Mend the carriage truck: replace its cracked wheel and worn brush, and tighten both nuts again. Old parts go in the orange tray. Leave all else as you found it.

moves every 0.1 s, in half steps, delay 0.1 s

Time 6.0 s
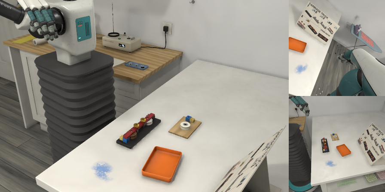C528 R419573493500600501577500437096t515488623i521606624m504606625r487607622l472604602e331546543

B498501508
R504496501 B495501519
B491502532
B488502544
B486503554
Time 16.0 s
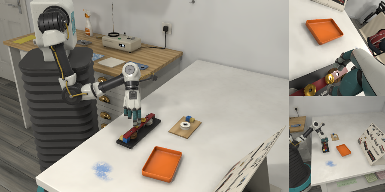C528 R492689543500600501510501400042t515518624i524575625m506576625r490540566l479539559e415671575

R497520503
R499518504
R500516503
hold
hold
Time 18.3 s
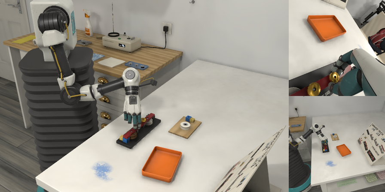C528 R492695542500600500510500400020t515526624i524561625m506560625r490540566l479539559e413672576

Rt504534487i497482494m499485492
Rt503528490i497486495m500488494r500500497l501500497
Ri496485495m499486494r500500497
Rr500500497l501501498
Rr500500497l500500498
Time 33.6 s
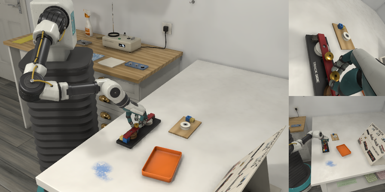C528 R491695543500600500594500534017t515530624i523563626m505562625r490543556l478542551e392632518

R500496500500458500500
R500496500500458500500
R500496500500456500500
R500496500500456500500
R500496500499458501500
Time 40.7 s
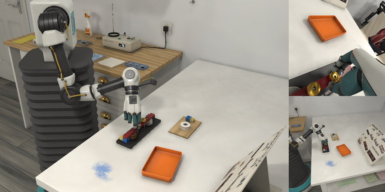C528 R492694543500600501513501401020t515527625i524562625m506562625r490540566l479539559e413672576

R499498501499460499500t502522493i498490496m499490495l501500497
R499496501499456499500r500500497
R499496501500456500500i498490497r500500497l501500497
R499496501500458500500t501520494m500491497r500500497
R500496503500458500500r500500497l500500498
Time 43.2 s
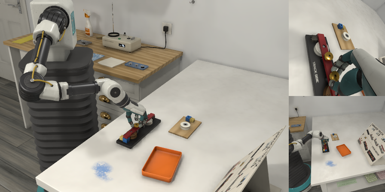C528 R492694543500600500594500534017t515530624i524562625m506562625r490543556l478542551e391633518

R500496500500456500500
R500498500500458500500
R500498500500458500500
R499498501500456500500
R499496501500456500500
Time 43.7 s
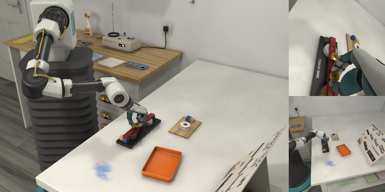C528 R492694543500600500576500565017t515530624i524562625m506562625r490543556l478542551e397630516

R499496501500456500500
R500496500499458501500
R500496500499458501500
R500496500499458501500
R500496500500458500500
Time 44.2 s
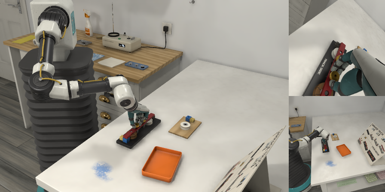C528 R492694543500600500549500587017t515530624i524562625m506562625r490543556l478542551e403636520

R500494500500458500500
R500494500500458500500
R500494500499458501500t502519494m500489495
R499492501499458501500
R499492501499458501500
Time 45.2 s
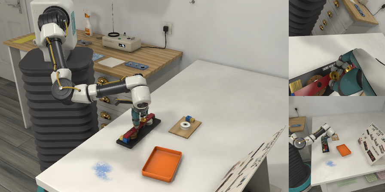C528 R492694543500600500490500599017t516530624i524562625m506562625r490543556l478542551e420647532

hold
Rt500510497i499494498m500495497
Rt501500500i500500501m500499500
Rt500498500i500502500m500502500
Rt500496500i500504500m500504500
Rt499490500i500510499m500511499r500499502l500499501
Rt499492500i499509499m500511499r500497503l501497503
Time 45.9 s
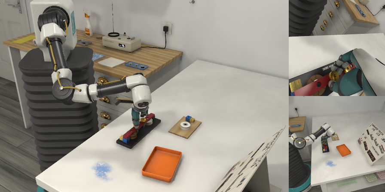C528 R492693543500600500490500600025t516526624i525566626m506566626r490543556l478542551e420647532

Rt500495500i499506500m500506500r500499505l501498505
Rt500499500i499501500r500499503l500499503
Rm500499500r500500502l500500502
R500502503m500499500r500500502l500500502
R500504503500516500500r500500502
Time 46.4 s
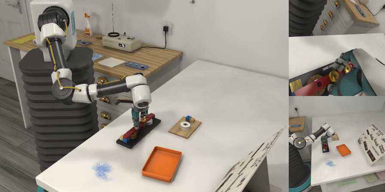C528 R492694543500600500490500600039t515520624i524573625m506574625r490541561l478539556e420647532

R500502503500544500500r500500502
R497498500500568500500r500500502l501500502
R497496500499576499500r500500502
R497496500500578497500r500500502l500500502
R499498501500578497500l500500501
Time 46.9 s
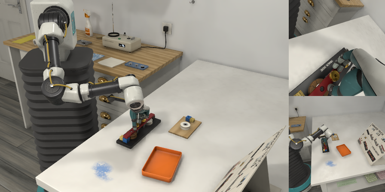C528 R492694543499600499533501595038t515520624i524573625m507573625r490541565l479539559e406639522

R501500501500580500500r500499501
R501498504500580500500
R501498504500580500500
R499496504500578497500
R501496504500578497500
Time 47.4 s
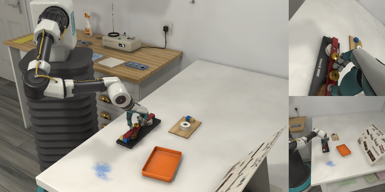C528 R492694543499600500584501555039t515520624i524573625m506573625r490540566l479539559e394630516

R500496503499578499500
R500498503500580500500
R501498501500580500500
R501500501500580500500
R501500501499580501500
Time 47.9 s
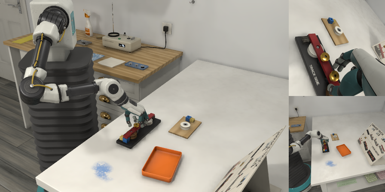C528 R491694543500600501600500493039t515520624i524573625m506573625r490540566l479539559e388650531

R500500503499580501500
R500500503499580501500
R500500503499580501500
R501500501499578504500
R503500503499580504500
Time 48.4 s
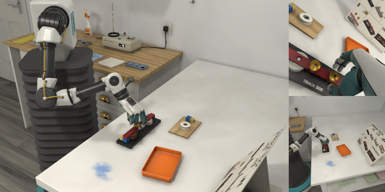C528 R491694543502600501575499434039t515520624i524573625m506573625r490540566l479539559e396669559

R501500504500580503500
R500500506500580503500
R501498504500578503500
R501498504500564503500
hold
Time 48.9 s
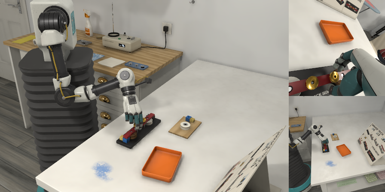C528 R492694543501600500519500402039t515520624i524573625m506573625r490540566l479539559e412672575

R499498504499512501500
hold
R499496501500500500500
hold
hold
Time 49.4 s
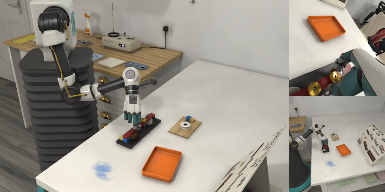C528 R492694543500600500510500400039t515520624i524573625m506573625r490540566l479539559e414672576

R500498503t500505500i500496500m500495500
hold
Rt500505500i500496500m500495500
Rt500504500i500496500m500495500
Rt500504500i500496500m500495500
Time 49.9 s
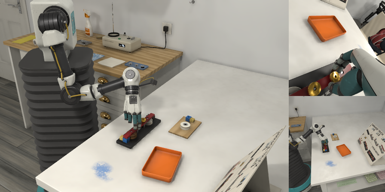C528 R492694543500600500510500400028t515525624i524569625m506568625r490540566l479539559e414672576

Rt500504500i500496500m500495500
Rt500499500i500496500m500495500
Rt500499500i500496500m500499500
R500496503500498500500i500496501
R500496503500484500500i500496500
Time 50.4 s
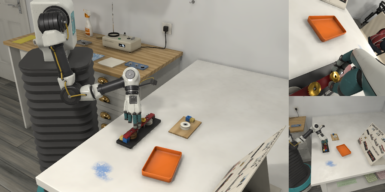C528 R492694543500600500510500400022t515526625i524563625m506563626r490540566l479539559e414672576

R500498503500468500500t500502499i500499499m500498499
R497498503500458500500t501510498i499496498m500494498r500500499l500500499
R499496504500456500500t501518495i499493497m500491496r500500497l500500497
R497496503500458500500t500515496m499492497l501500497
R499496501500458500500t499516495i498491497m499491496r500500497
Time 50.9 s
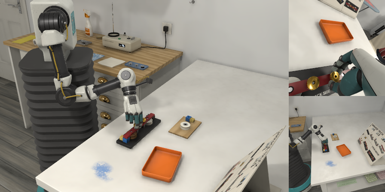C528 R492694543500600500537500407018t517529624i524561625m507563625r490540564l479539557e406672572

R499496501500458500500t499518495m499490496r500500497l501501498
R499496501500456500500t499520494i498490497m500489496l500500498
R497496500500456500500r500500497l500500498
R497498500500458500500l500500498
R497498500500458500500r500501497l500501498
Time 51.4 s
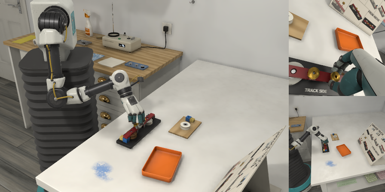C528 R492694543500600500567500426017t517529624i524561625m506562625r490540560l479539554e398670561

R497496500500458500500
R497496500500456500500
R499498499500456500500t498520494r500501499l500501499
R499498499500456500500
R499498499500458500500
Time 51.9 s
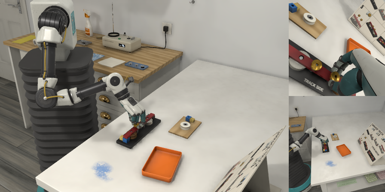C528 R492694543500600500589500454017t517529624i524561625m506562625r490541557l479541552e391662546

R499498499500458500500t497520493i498491497r499501499l500501499
R499498499500458500500
R499498499500458500500
R499498499500456500500
R499498499500458500500
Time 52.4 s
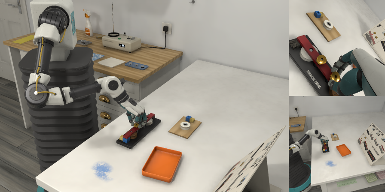C528 R492694544500600500599500488017t517529624i523561625m506562626r490542556l478542551e388649530

R500498497500458500500
R500498497500458500500
R500496497500456500500
R500498497500456500500t496519494i499491497m500489495r500501499
R501498496499458501500
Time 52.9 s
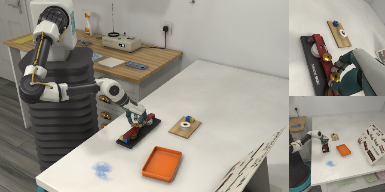C528 R492694544500600501597500524017t516529624i523561625m506562626r490542556l478542551e390635519

R501498496499458501500
R501496499499458501500
R501498496500456500500
R503498497500456500500
R501498496500456500500
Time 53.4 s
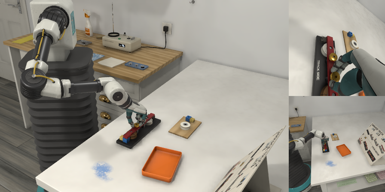C528 R491694544500600501582500557018t515529624i524560625m507563626r490543556l478542551e396630516

R501498496500458500500
R503498497500458500500
R503498497499458501500
R503496497497458500500
R503496497499458501500
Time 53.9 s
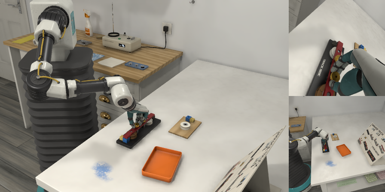C528 R491694543500600500558500582017t515529624i524560625m507563626r490543556l478542551e402634519

R503496497500458500500
R504494499500458500500
R504494499500458500500
R504492499499456501500t499519493i498492497m499487494
R504492499497458500500
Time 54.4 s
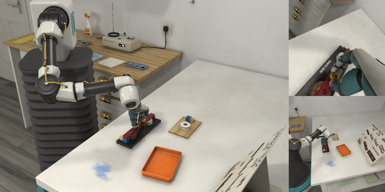C528 R491694543500600501526499596017t515529624i524560625m507563626r490543556l478542551e410642525

R503492500499458499500
R503490500500458500500
R503490500500460500500
R503490500499474501500
R503490500497488500500
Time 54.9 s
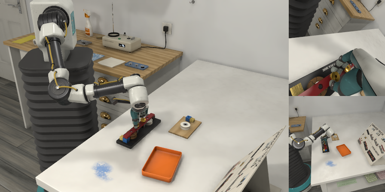C528 R491694543500600501493499600017t515530624i524561625m507563626r490543556l478542551e419646531

hold
hold
Rt499514496i499494498m499490496
R503490500500500500500t500505499i500498500m500496499
Rt500499500i500501500m500501500
Rt500497500i500503500m500503500
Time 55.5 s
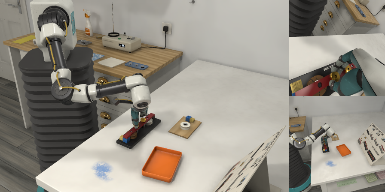C528 R491694543500600500490500599019t516529624i525562626m507564626r490543556l478542551e420647532

Rt499495499i499504499m500504499
Rt499490500i499511500m500510499r500498504l500498504
Rt500493500i499511499m500508499r500499504l500499503
Rt500497501i500506500m499504500r500498507l501498505
Rl500500503
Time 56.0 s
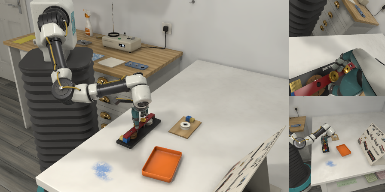C528 R492693543500600500490500600040t515520624i524574625m507574625r490541559l478541554e420646532

R497502503r500500504l500500503
R497506503500504500500i500499500r500500502l500500502
R499506501500530500500r500500502
R499500501500556500500
R499496501499574499500r500500501l501500501
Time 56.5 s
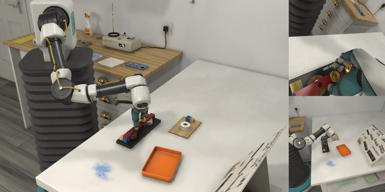C528 R492694543500600500501500600039t515520625i524574625m506574626r490540565l478540558e415645528

R497496503499580499500
R500496503500582500500
R501498501500580500500l500499501
R503498503501578499500
R500498503500578497500
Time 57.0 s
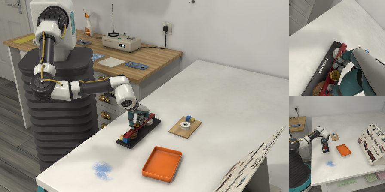C528 R491694542499600500562501578038t515520625i524574625m506574625r490540566l479539559e399632517

R499496504499578499500
R500496506500578500500
R503496506501578499500
R501498504500580497500
R500500503499580499500
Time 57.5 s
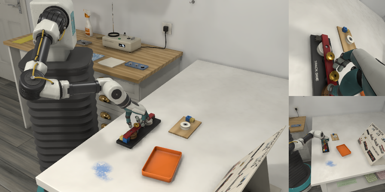C528 R492694543500600501597500526039t515520625i524574625m506574625r490540566l479539560e390637521

R500500500499580501500
R500498500499578501500
R501498501499580501500
R500498503499580501500
R500500503500580503500
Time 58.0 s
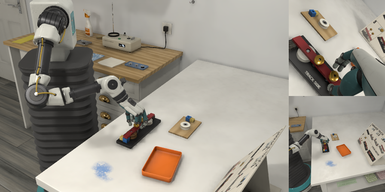C528 R492694543501600501592499461039t515520625i524574625m506574625r490540566l479539560e390662546

R500500503500578503500
R501500504499578501500
R501500504497578503500
R500500506499580504500
R500498503500580503500
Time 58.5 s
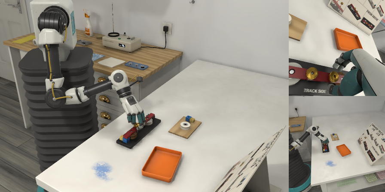C528 R492694543501600500550499413039t515520625i524574625m506574625r490540566l479539560e404672570

R500498503500576503500
R500498503500550503500
hold
hold
hold
